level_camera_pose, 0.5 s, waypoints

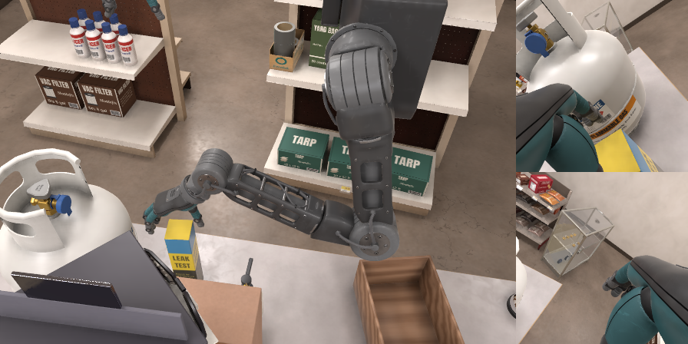R -275 471 935, 0 100 0, -98 0 18, 96, tips 15 -12 123, 21 106 124, 4 106 125, -13 107 122. L -203 860 662, 0 100 0, 100 0 -5, 95, tips 16 9 124, 21 -98 126, 4 -104 125, -12 -103 122. Base. Camera 1152, -1 72 69, 100 1 0
R431618484500600500402500518096t500500500i500500500m500500500r500500500 L449715416500600500600500495095t500500500i500500500m500500500r500500500 B500500500

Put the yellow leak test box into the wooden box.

L449728415500600500600500495084t499494500i500499499m500507500r500506500
